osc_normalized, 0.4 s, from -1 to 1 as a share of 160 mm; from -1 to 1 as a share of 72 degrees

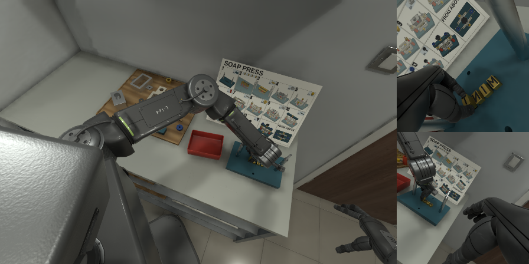R 542 -189 250, -10 26 -96, 72 68 12, 81, tips 13 -10 103, 18 89 104, 3 90 105, -11 90 102, -24 88 86. L 574 122 41, -19 3 -98, -76 -64 12, 6, tips 13 -26 105, 13 -52 105, 6 -38 53, -8 -34 48, -18 -34 43. Base. Camera 187 -57 753, 29 47 -83, 88 -47 4

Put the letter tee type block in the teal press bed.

[0.000, 0.000, 0.000, 0.000, 0.000, 0.000, -1.00, 0.000, 0.000, 0.000, 0.000, 0.000, 0.000, 0.000, 0.000, 0.000, 0.000, 0.000, 0.000, 0.000, 0.000, 0.000, -0.025, 0.005, -0.028, -0.024, -0.117, 0.000, 1.00, 0.000, 0.000, 0.000, 0.000, 0.000, 0.000, 0.000, 0.000, 0.000, 0.000, 0.000, 0.000, 0.000, 0.000, 0.000, 0.000, 0.000, 0.000]
